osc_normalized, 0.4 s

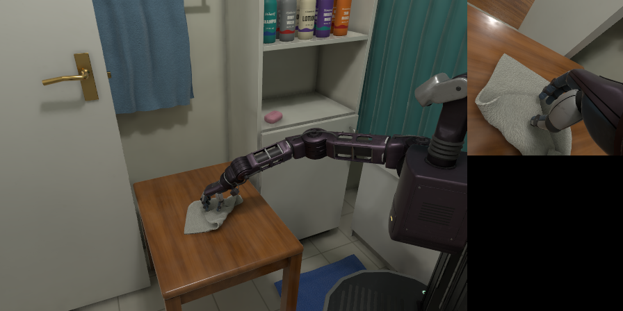R 688 -24 542, 5 1 -100, 98 19 5, 30, tips 13 20 105, 19 62 106, 3 64 107, -11 61 103, -25 62 93. Camera 239 829 1299, 34 -80 -49, -92 -38 -2

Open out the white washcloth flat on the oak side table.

[-0.001, 0.002, 0.005, 0.000, 0.000, 0.000, -0.02, 0.000, 0.000, 0.000, 0.000, 0.000, 0.000, 0.001, -0.007, -0.004, 0.000, 0.000, 0.000, 0.003, 0.017, -0.003]
